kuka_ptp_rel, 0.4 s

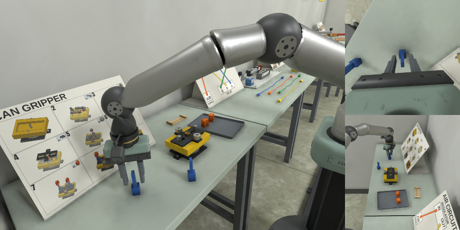R joints 32 61 -16 54 15 67 84, 577 -435 851, 0 0 -100, 77 -64 0, 34. Torso joints 478. Camera 804 -42 1229, -65 -64 -41, -67 73 -8

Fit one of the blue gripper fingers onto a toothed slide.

PTP_REL {A1 0.02, A2 0.49, A3 0.07, A4 0.08, A5 0.08, A6 -0.57, A7 -0.04}
